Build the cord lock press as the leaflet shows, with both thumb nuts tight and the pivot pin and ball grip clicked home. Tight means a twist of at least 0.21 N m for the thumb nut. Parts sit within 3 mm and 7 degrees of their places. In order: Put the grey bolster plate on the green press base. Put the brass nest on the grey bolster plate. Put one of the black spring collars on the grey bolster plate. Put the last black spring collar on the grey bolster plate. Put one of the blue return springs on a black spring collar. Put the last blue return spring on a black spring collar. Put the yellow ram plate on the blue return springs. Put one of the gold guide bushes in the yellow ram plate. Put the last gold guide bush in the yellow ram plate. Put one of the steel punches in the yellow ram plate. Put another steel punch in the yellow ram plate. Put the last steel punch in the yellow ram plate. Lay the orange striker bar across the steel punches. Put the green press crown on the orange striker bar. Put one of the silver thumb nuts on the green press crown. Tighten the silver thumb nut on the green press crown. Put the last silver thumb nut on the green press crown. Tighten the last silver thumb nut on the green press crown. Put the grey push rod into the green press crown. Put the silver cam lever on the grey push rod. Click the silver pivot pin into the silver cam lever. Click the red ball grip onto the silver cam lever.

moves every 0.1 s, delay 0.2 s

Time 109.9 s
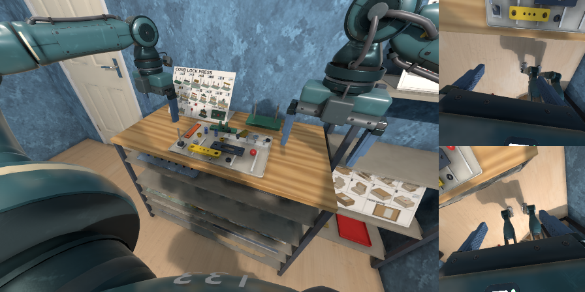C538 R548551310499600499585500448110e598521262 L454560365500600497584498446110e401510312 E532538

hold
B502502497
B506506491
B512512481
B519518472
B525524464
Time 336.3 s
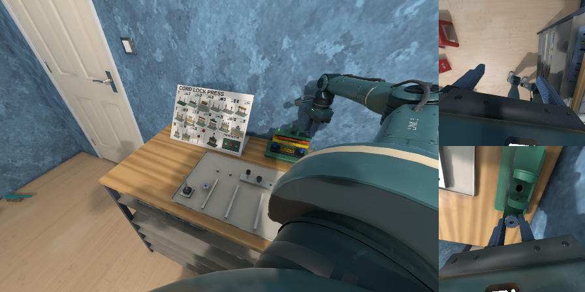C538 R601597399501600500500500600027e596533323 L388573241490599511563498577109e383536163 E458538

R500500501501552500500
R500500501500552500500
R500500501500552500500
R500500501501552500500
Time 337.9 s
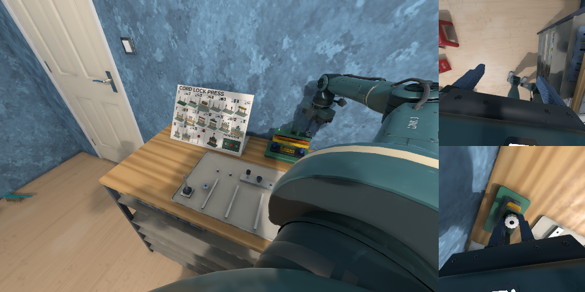C538 R596597396499600500524500403027e596533323 L388573241490599511563498577109e383536163 E458538

R501500501500552500500
R501500501500546500500
R501500501500537500500
R501499501500524500500
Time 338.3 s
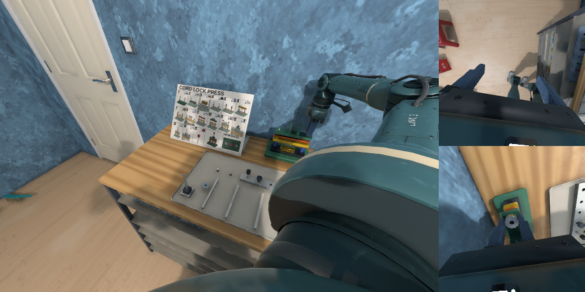C538 R595596398499600501443500418027e595531323 L388573241490599511563498577109e383535163 E458538

R501499501500511500500
hold
hold
R501499501500500500514
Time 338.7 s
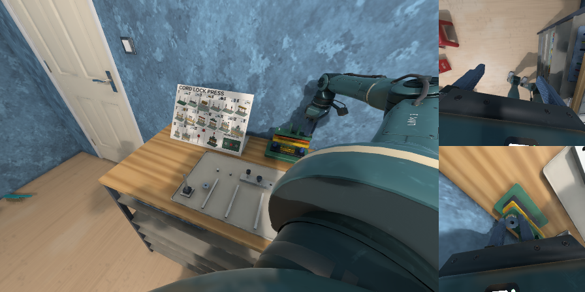C538 R596596399499600501422500438027e595530323 L388573241490599511563498577109e383535163 E458538

R501499501500500500507
hold
hold
R500500499500498500500
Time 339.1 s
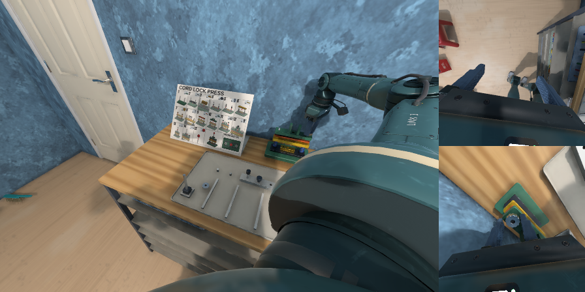C538 R596596399499600501421500438034e595530323 L388573241490599511563498577109e383535163 E458538

R500501499500489500500
R500500500500478500500
R499500501500464500500
R499500500500454500500
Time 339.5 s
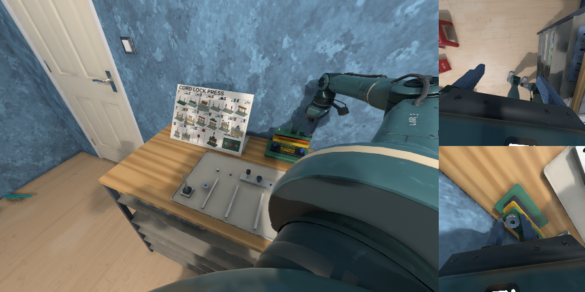C538 R596596399499600501429500430034e595531323 L388573241490599511563498577109e383536163 E458538

R499500500500448500500
R500499500500447500500
R500500500500447500500
R500500500501448500500
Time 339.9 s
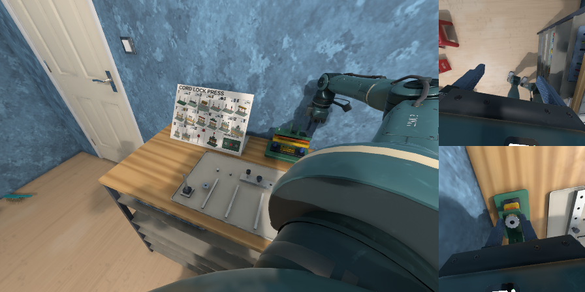C538 R595596397499600501477500403034e596531323 L388573241490599511563498577109e383535163 E458538

R500500499500448500500
R500500500500448499500
R500500500500447500500
R500500500500448500500
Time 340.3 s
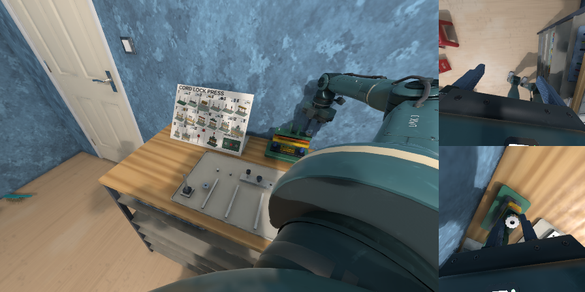C538 R597596395499600499559500419034e596532323 L388573241490599511563498577109e383536163 E458538

R500500500500448500500
R500500500500447500500
R500500500500448500500
R500501500500448500500
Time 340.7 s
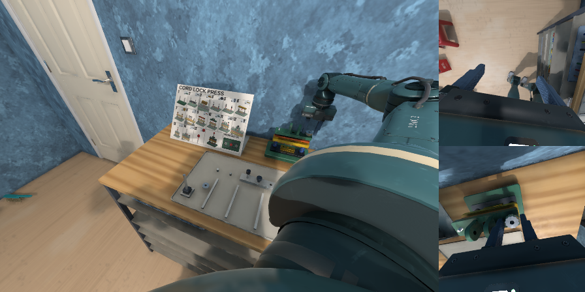C538 R599596395499600499598501482034e596532323 L388573241490599511563498577109e383536163 E458538

R500501500500447500500
R500500500500448500500
R499500500500448499500
R499500500500448499500
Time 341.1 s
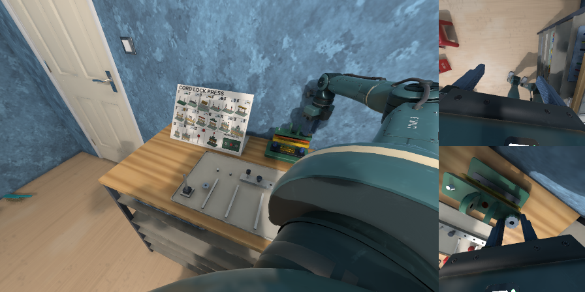C538 R601596396500600499583501555034e596533323 L388573241490599511563498577109e383535163 E458538

R500500500500447500500
R501500500500449500500
R501500500500459500500
R500500500500470500500
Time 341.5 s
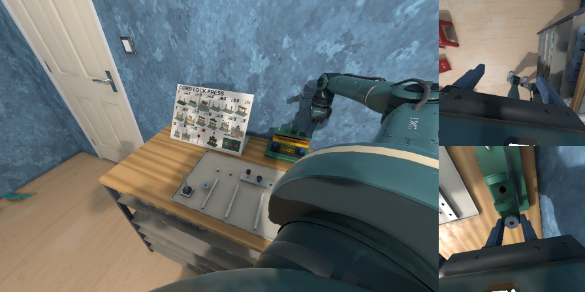C538 R601596398501600499522500598034e596533323 L388573241490599511563498577109e383535163 E458538

R500500500500483500500
hold
hold
R500500500500501500466
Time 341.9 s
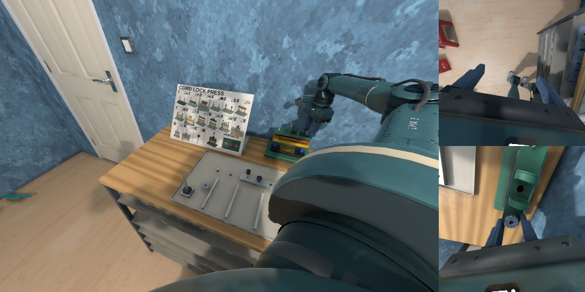C538 R601596399501600500485500599034e596533323 L388573241490599511563498577109e383535163 E458538

hold
hold
hold
hold
